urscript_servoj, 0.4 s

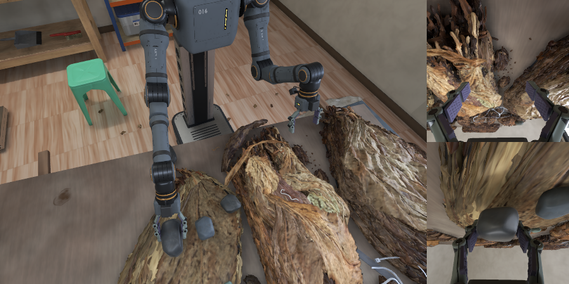R joints 49 16 46 6 -56 6, 766 -404 91, 61 -18 -78, 28 96 0, 68. L joints 28 0 102 -1 -109 0, 592 216 161, 37 0 -93, 0 100 0, 106. Torso joints 647. Camera 955 -349 896, -50 22 -84, 39 92 2
servoj([0.8481, 0.2749, 0.7984, 0.1096, -0.9772, 0.1118]) # right
rq_move(92) # right
servoj([0.4905, -0.0076, 1.7881, -0.0114, -1.8955, -0.0038]) # left
rq_move(0) # left
set_torso([0.647])

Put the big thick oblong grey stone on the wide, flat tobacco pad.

servoj([0.8768, 0.2580, 0.6366, 0.1240, -0.8299, 0.0674]) # right
rq_move(132) # right
servoj([0.4890, -0.0051, 1.7912, -0.0076, -1.8973, -0.0026]) # left
